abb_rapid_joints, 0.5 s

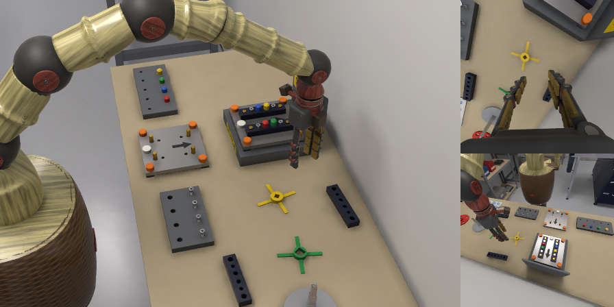R joints -3 41 18 65 0 55 64, 761 38 166, 0 0 -100, 87 49 0, 52. Torso joints 269. Base. Camera 308 -1055 1298, 17 70 -69, 97 -23 0
MoveAbsJ [-2.9,41.1,17.9,65.3,-0.1,55.3,63.5], vmax, fine, tool0;
g_MoveTo 51.9;
Set_torso [268.7];
Set_base [0.0,0.0,0.0];

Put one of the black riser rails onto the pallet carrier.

MoveAbsJ [1.4,61.9,8.9,43.0,-0.4,65.5,75.4], vmax, fine, tool0;
